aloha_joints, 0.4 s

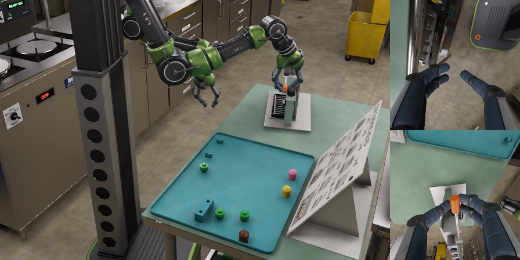R joints -26 16 97 -5 -75 -152, 564 35 1112, -6 22 -97, -100 -4 5, 11, tips 0 -14 144, 12 13 146, -12 15 146. L joints 2 -27 109 0 -110 0, 249 227 910, 19 1 -98, -98 -4 -19, 20, tips 0 19 145, 12 -18 147, -12 -18 147. Torso joints 841. Base. Camera 594 -1400 1772, -21 83 -51, 97 24 0
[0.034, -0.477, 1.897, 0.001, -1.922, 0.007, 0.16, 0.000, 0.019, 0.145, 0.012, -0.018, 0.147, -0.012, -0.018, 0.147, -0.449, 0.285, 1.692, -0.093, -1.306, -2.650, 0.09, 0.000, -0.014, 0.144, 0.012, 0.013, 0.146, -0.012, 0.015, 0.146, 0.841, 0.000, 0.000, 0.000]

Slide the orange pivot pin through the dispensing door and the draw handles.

[0.034, -0.477, 1.897, 0.001, -1.922, 0.007, 0.17, 0.000, 0.019, 0.145, 0.012, -0.018, 0.147, -0.012, -0.018, 0.147, -0.471, 0.300, 1.670, -0.105, -1.301, -2.629, 0.00, 0.000, 0.005, 0.135, 0.012, -0.003, 0.139, -0.012, -0.002, 0.140, 0.841, 0.000, 0.000, 0.000]
